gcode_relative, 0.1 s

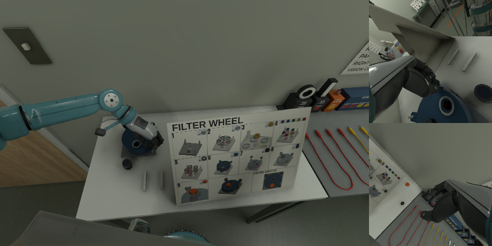R 467 -438 343, 0 0 -100, 92 39 0, 34, tips 15 22 125, 24 72 125, 6 71 125. L 417 200 70, 1 1 -100, 5 100 1, 18, tips 16 -31 124, 23 -64 125, 6 -64 124. Base. Head 10 52. Camera 121 14 619, 60 11 -79, 18 -98 0

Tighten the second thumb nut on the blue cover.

T2 G91 G1 X-0.2 Y-0.4 Z0.1 A-0.1 B0.1 C-11.7 S3.1
